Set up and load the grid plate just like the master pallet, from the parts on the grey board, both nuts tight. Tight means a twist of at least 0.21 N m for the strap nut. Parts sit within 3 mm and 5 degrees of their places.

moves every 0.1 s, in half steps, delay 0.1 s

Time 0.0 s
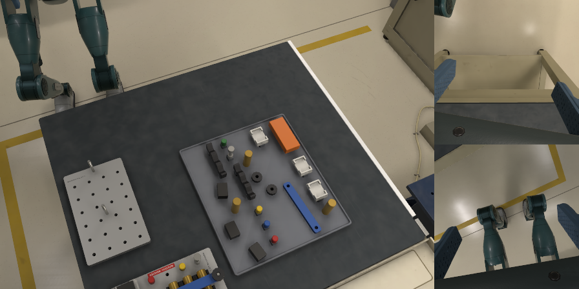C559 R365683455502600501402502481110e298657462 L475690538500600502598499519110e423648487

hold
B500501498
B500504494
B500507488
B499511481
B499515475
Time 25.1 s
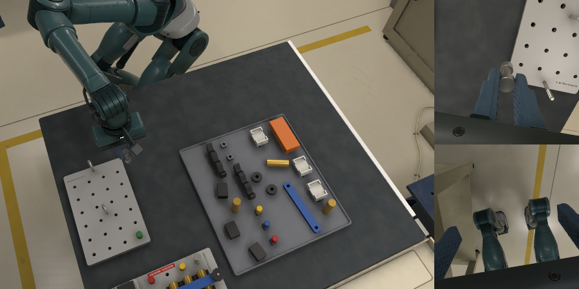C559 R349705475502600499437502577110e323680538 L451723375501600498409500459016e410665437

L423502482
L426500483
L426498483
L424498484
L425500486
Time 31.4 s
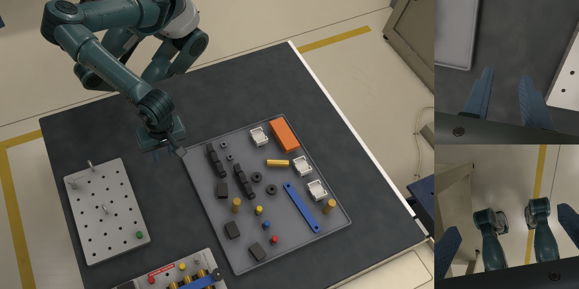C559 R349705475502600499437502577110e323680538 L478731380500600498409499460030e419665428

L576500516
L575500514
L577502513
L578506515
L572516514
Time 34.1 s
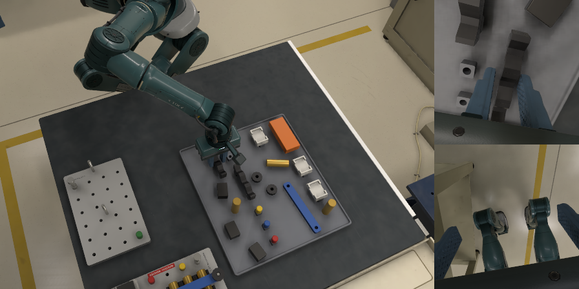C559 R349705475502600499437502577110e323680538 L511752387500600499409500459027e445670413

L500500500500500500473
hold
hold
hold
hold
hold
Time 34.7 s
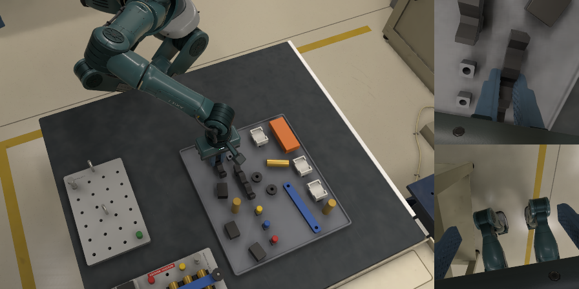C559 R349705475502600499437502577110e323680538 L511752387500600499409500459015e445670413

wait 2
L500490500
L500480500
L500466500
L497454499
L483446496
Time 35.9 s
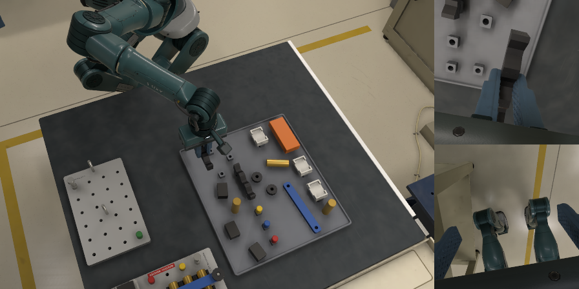C559 R349705475502600499437502577110e323680538 L500733383501600498409500459015e436664419

L425490478
L426496480
L426500480
L423502479
L423502479
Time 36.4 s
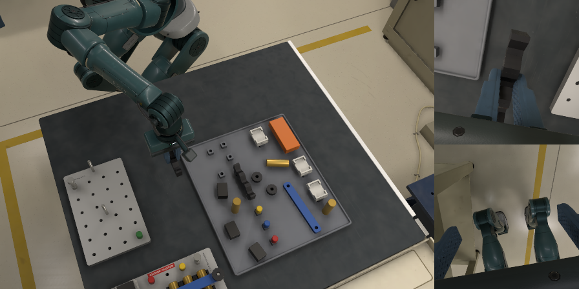C559 R349705475502600499437502577110e323680538 L479731377501600499409500459015e423666425

L425498478
L428498479
L428498479e477502519
L428496479
L425496478
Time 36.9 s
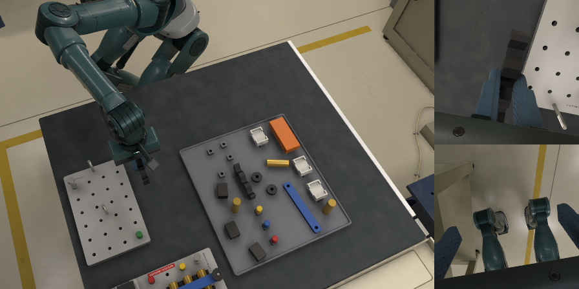C559 R349705475502600499437502577110e323680538 L459731371501600499409500459015e414669430

L425500478
L428500479
L428500479
L429502481
L429506481
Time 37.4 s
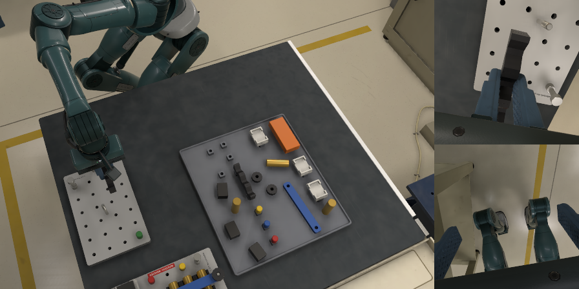C559 R349705475502600499437502577110e323680538 L439731364501600499409500459015e409672433

L433514483498502501500
L456540490
L482562494
L496564498
L500554500
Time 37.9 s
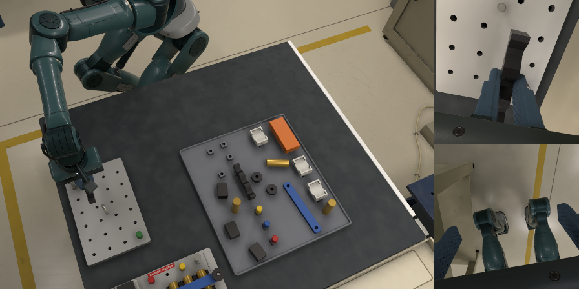C559 R349705475502600499437502577110e323680538 L427741361500600498409500459015e406678433

L500538500500500500500
L502524499
L502512499
hold
hold
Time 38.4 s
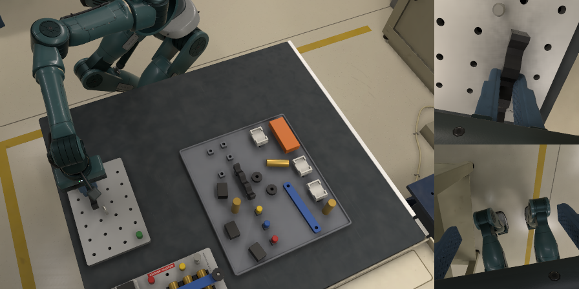C559 R349705475502600499437502577110e323680538 L428749361500600498409499459015e406683432

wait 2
L502500499
L503504501
L503508501
L500508500
L500508500
L500508500
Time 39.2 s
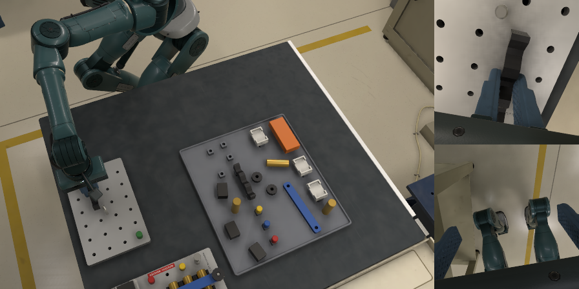C559 R349705475502600499437502577110e323680538 L428750361500600498409500459015e406684432

L500508500
L502508499
L502508499
L500506500
L500506500
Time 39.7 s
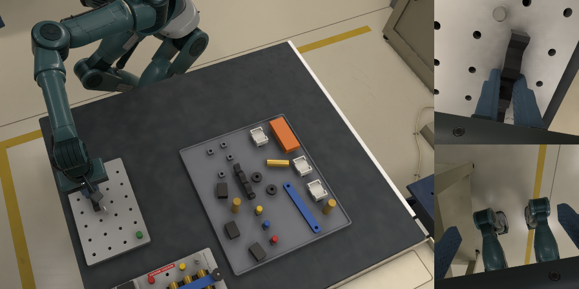C559 R349705475502600499437502577110e323680538 L428752361500600498409499459015e406685431

hold
hold
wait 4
L500500500500500500515
L500500500500500500511
hold
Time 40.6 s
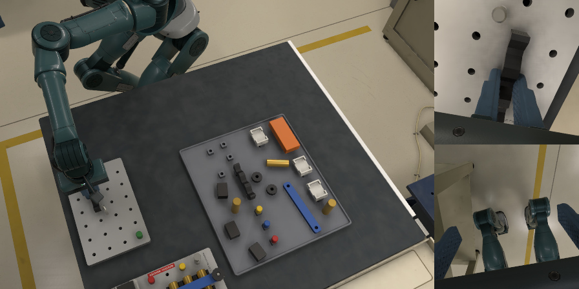C559 R349705475502600499437502577110e323680538 L428753361500600498409499459015e406685431

hold
hold
hold
L500492500500500500503
L501480502
L500464500
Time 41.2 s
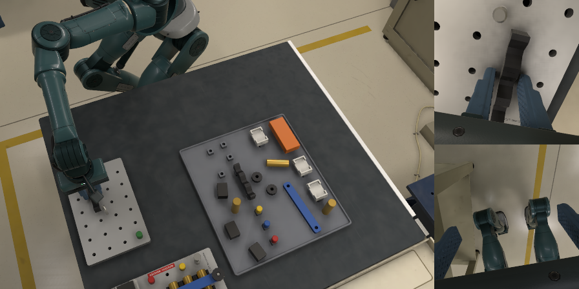C559 R349705475502600499437502577110e323680538 L428752361500600498409500459029e406685431

L500450500
L503436501
L507428500
L530440503
L557458504
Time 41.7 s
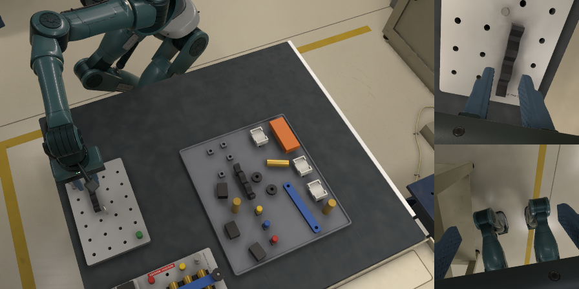C559 R349705475502600499437502577110e323680538 L429736361500600498409499459029e407678433

L573480504
L576494504e525482484
L580500507
L580500507
L580500507
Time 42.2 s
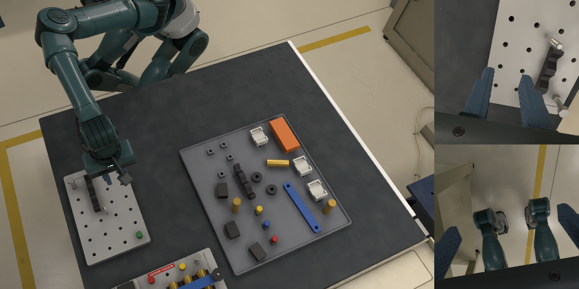C559 R349705475502600499437502577110e323680538 L450732363500600498409499459029e413672429

L580502507
L581500506
L581498506
L582498507
L582498507
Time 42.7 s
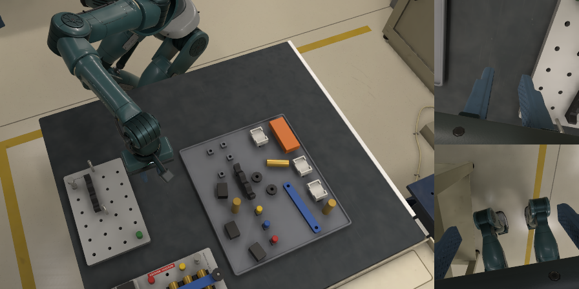C559 R349705475502600499437502577110e323680538 L472732365500600498409499459029e422670423

L581498506
L579500505
L580500507
L580498507
L580496507
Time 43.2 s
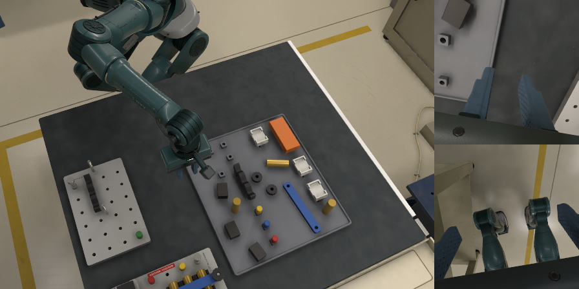C559 R349705475502600499437502577110e323680538 L494732367500600499409499459029e435669417

L581498508
L579500509
L579500509
L578498508
L577500506
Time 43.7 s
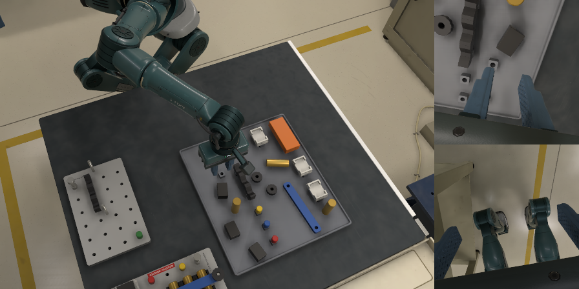C559 R349705475502600499437502577110e323680538 L516731370500600499409499459029e452669413

L570518503
L560540502
L535552499
L513552499
L502538499
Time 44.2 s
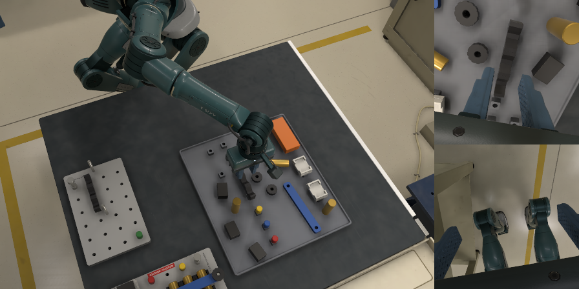C559 R349705475502600499437502577110e323680538 L530740371500600499409499459029e466673410

L500524500
L499512498
L500504500500498500500
hold
hold
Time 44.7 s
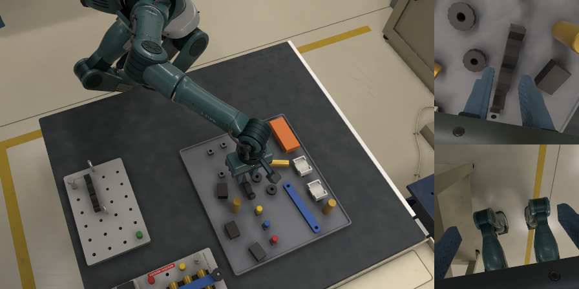C559 R349705475502600499437502577110e323680538 L530745371500600498409499459029e467676409

L500504500500500500497
L500508500
L500516500
L500520500
L500524500
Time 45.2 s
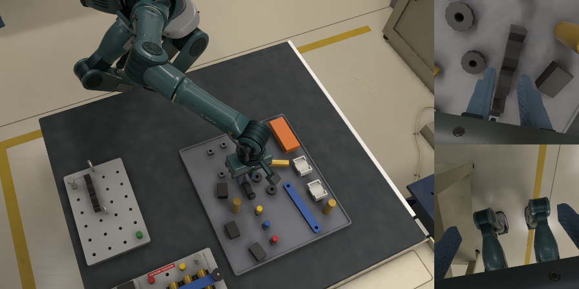C559 R349705475502600499437502577110e323680538 L530747371500600498409499459026e467676409

L500524500
L500518500
L503512501
hold
L500502500
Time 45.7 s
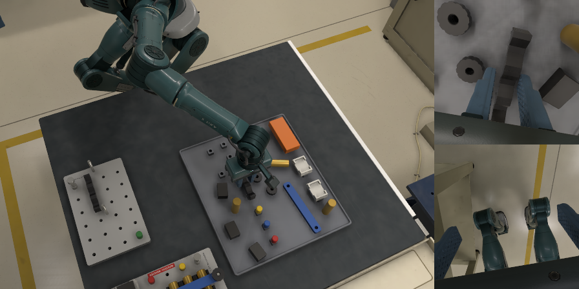C559 R349705475502600499437502577110e323680538 L531752371500600498409499458026e467678408

hold
hold
L500500500500500500474
hold
hold
hold
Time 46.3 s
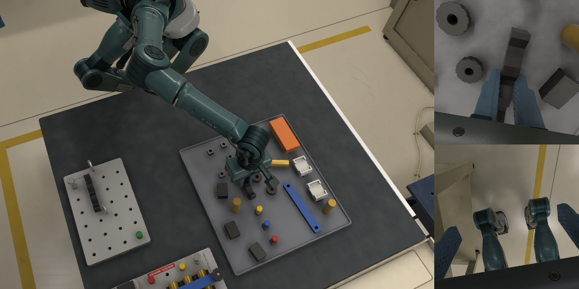C559 R349705475502600499437502577110e323680538 L531752371500600498409499459016e467679408

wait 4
L500490500
L498478501
L500462500
L497452499
L479442501
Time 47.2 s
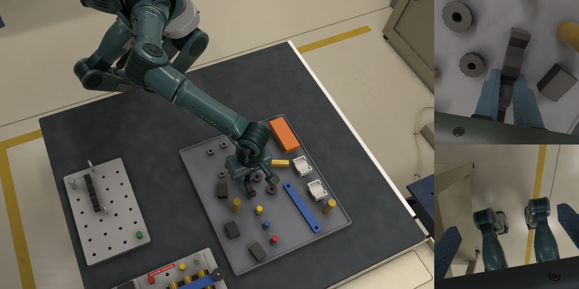C559 R349705475502600499437502577110e323680538 L531747371500600498409500458015e467677409

L459436502
L443444503
L431460503
L426474502
L420482500
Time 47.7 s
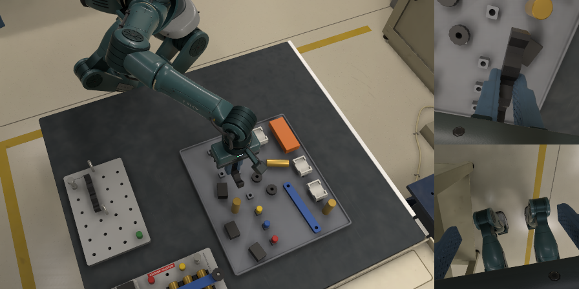C559 R349705475502600499437502577110e323680538 L519733371500600498409500459015e455669412

L420492496
L419498492
L418502493
L417502495
L419500494
